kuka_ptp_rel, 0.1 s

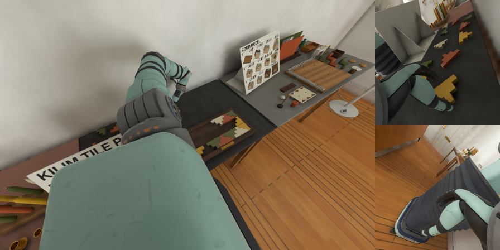R joints 51 64 -78 115 129 -95 -83, 253 -232 65, 0 0 -100, -98 22 0, 65, tips 13 1 105, 18 78 105, 3 78 105. L joints 24 83 -67 55 -98 106 -16, 175 640 37, -16 15 -98, 69 73 0, 65, tips 13 0 105, 18 -78 105, 4 -78 105. Torso joints 317. Base. Head 66 54. Camera 50 68 635, 19 54 -82, 91 -41 -5

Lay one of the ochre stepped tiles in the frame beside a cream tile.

R: GRIP(64.5)
L: PTP_REL {A1 -0.04, A2 -0.97, A3 -0.09, A4 -1.09, A5 -0.07, A6 -0.31, A7 -0.17}
L: SET_index({index_x 0.1, index_y 2.3, index_z -0.6})
L: SET_middle({middle_x 0.0, middle_y 1.6, middle_z 0.0})
